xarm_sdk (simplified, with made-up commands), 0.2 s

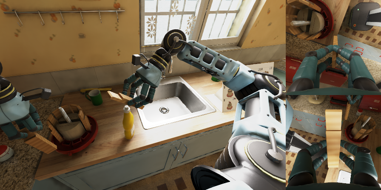R 383 -174 1248, 0 71 -71, 100 1 1, 25, tips 19 -20 130, 19 21 130, -19 20 130, -19 -21 130. L 487 127 1198, 7 8 -99, -100 -1 -7, 0, tips 19 4 129, 19 -5 130, -19 -8 131, -19 12 131. Base. Head -34 40. Camera 125 -48 1506, 64 -43 -64, -56 -83 0
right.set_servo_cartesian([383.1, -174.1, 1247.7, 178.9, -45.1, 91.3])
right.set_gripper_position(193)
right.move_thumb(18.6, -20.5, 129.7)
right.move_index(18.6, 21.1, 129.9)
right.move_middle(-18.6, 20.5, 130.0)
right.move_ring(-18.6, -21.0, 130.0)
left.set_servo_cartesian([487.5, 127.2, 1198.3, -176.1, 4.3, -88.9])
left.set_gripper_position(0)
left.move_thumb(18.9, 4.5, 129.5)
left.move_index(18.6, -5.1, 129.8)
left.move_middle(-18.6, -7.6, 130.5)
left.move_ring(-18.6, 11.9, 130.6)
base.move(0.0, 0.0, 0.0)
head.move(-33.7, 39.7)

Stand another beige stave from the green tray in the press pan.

right.set_servo_cartesian([383.0, -174.3, 1247.8, 178.9, -45.2, 91.4])
right.set_gripper_position(79)
right.move_thumb(18.6, 0.6, 121.6)
right.move_index(18.6, -12.9, 111.9)
right.move_middle(-18.6, -13.5, 111.1)
right.move_ring(-18.6, 13.9, 111.0)
left.set_servo_cartesian([529.2, 105.4, 1221.3, -175.8, 9.5, -118.7])
left.move_thumb(18.9, -16.0, 116.8)
left.move_index(18.6, 25.7, 106.8)
left.move_middle(-18.6, 25.7, 106.8)
left.move_ring(-18.6, -22.5, 108.0)
